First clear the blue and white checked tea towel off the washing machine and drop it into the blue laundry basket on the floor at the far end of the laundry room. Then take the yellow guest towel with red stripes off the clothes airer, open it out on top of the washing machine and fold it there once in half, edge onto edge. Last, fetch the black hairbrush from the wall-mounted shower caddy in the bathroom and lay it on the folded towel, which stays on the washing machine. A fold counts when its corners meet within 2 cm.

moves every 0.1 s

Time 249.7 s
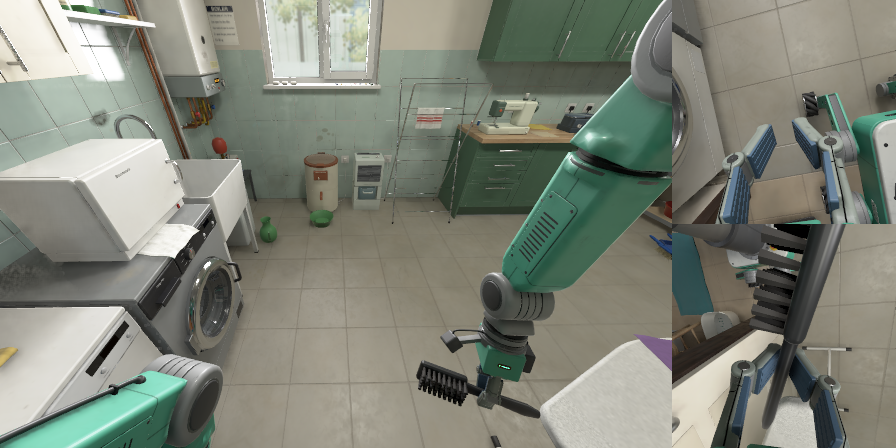C537 R568633294495595469533531589007e574497299 L429733267500593537600500499020e439608285 E500535

B503500501
B502500508
B504500519
B507500531
B509501542
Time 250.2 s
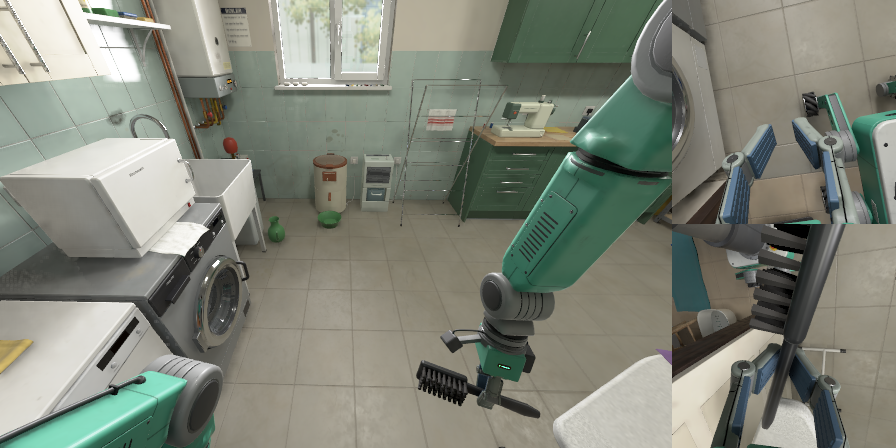C537 R568633294495595469533531589007e572498302 L429733268500593537600500499020e438608286 E500535

B512501552
B514501561
B516502568
B517502574
B518502577
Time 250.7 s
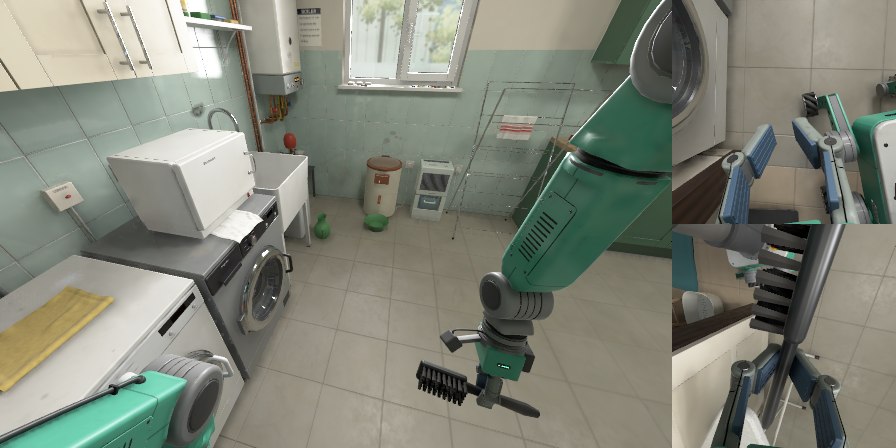C537 R568633294495595469533531589007e570498303 L429733268500593537600500499020e436608285 E500535

B518502579
B519502580
B518502579
B517502574
B516502569
